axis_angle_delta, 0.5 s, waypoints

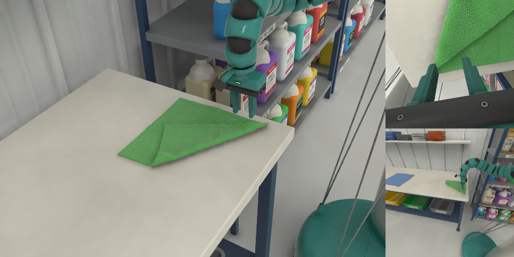R 531 8 68, -7 -2 -100, 70 -72 -3, 38. Camera 831 919 769, -13 -77 -62, -98 21 -5

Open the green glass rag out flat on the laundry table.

position: 12.9 -4.5 0.5; rotation: -0.17 -0.03 -0.99 33.3
